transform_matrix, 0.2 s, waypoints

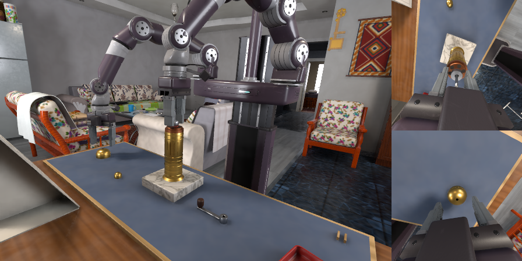R 491 -366 76, 0 0 -100, 49 -87 0, 72. L 468 13 224, 0 0 -100, -99 -13 0, 40. Base. Camera 894 413 344, -78 -58 -25, -61 79 5
right matrix: 0.873 0.489 0.004 0.491 0.489 -0.873 0.001 -0.366 0.004 0.001 -1.000 0.076; gripper: 0.072
left matrix: 0.133 -0.991 0.003 0.468 -0.991 -0.133 -0.002 0.013 0.002 -0.002 -1.000 0.224; gripper: 0.040
base: 0.000 0.000 0.000

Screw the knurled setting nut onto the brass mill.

right matrix: 0.873 0.488 0.003 0.491 0.488 -0.873 0.001 -0.366 0.003 0.000 -1.000 0.076
left matrix: 0.587 -0.810 0.002 0.469 -0.810 -0.587 0.000 0.013 0.001 -0.002 -1.000 0.224
